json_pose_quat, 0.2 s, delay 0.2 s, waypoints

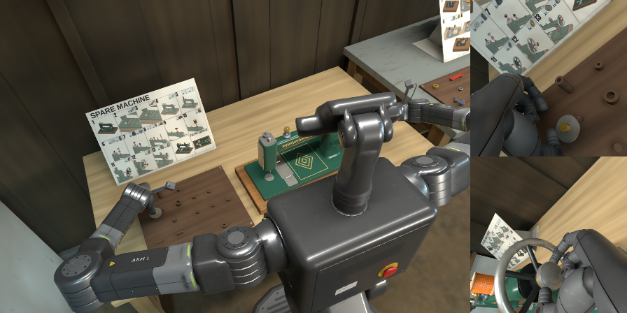R 451 -356 189, -5 100 0, 95 5 -31, 19, tips 16 24 107, 18 71 108, 6 45 70, -10 41 62, -21 40 56. L 478 400 57, 0 0 -100, -100 0 0, 15, tips 17 -26 106, 17 -69 107, 6 -43 74, -10 -40 66, -21 -39 60. Base. Camera -276 295 1036, 64 -18 -75, -36 -93 -8
{"right": {"position": [0.451, -0.356, 0.189], "rotation": [0.584, -0.562, -0.429, -0.400], "gripper": 0.019, "thumb": [0.016, 0.024, 0.107], "index": [0.018, 0.071, 0.108], "middle": [0.006, 0.045, 0.070], "ring": [-0.010, 0.041, 0.062], "little": [-0.021, 0.040, 0.056]}, "left": {"position": [0.478, 0.400, 0.057], "rotation": [0.001, 0.708, -0.706, 0.001], "gripper": 0.015, "thumb": [0.017, -0.026, 0.106], "index": [0.017, -0.069, 0.107], "middle": [0.006, -0.043, 0.074], "ring": [-0.010, -0.040, 0.066], "little": [-0.021, -0.039, 0.060]}, "base": [0.000, 0.000, 0.000]}

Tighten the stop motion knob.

{"right": {"position": [0.452, -0.356, 0.190], "rotation": [0.583, -0.560, -0.433, -0.399], "gripper": 0.020, "thumb": [0.016, 0.021, 0.107], "index": [0.017, 0.072, 0.108], "middle": [0.007, 0.045, 0.069]}, "left": {"position": [0.477, 0.401, 0.058], "rotation": [-0.003, 0.705, -0.709, 0.001], "index": [0.016, -0.069, 0.107], "ring": [-0.010, -0.040, 0.065], "little": [-0.021, -0.039, 0.059]}}
